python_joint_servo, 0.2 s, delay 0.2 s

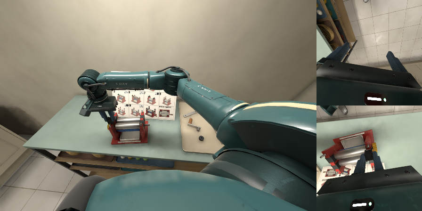R joints 82 11 -84 76 -99 93 -89, 505 -11 164, 0 0 -100, 46 89 0, 22. L joints 97 102 -84 129 -83 101 -123, 275 419 253, 0 0 -100, -50 87 0, 110. Torso joints 449. Base. Head -31 43. Camera 100 -43 562, 62 -38 -69, -52 -86 0
right.servo_j([1.428, 0.198, -1.463, 1.322, -1.726, 1.615, -1.546])
right.gripper.move(0.022)
left.servo_j([1.699, 1.786, -1.468, 2.249, -1.448, 1.761, -2.143])
left.gripper.move(0.110)
torso.move(0.449)
base.move(0.000, 0.000, 0.000)
head.move(-0.542, 0.755)

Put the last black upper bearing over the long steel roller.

right.servo_j([1.425, 0.197, -1.462, 1.312, -1.725, 1.611, -1.549])
right.gripper.move(0.000)
